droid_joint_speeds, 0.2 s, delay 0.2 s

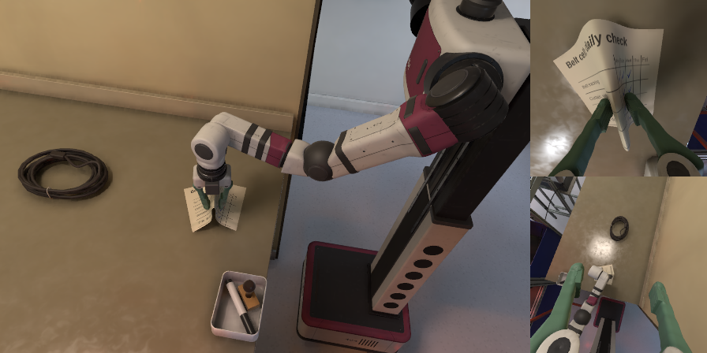R joints 130 8 17 -157 110 -153, 513 59 638, 50 10 -86, 4 -99 -9, 100. L joints 40 -2 60 2 -98 -64, 525 182 45, 1 0 -100, -97 -24 0, 21. Torso joints 874. Camera 347 746 812, 6 -66 -75, -99 -16 6

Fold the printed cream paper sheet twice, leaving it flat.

[-0.02, 0.00, 0.05, 0.00, 0.03, 0.01, 0.00, -0.01, 0.00, 0.03, 0.00, -0.02, 0.00, 0.79, 0.000]
